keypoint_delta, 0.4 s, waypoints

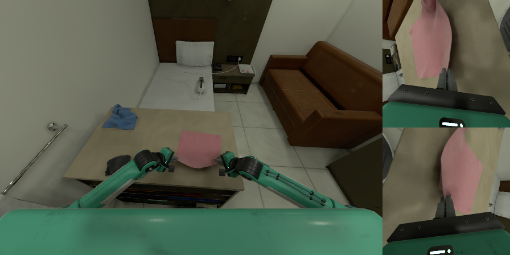R 146 648 301, -42 76 49, -36 -64 68, 2. L -88 648 319, 48 77 43, -46 63 -63, 2. Base. Head 0 50. Camera 1505, 0 77 64, 100 0 0

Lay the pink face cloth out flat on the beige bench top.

R496520460506501504501494508 L498520459499494511496499503 B500500500
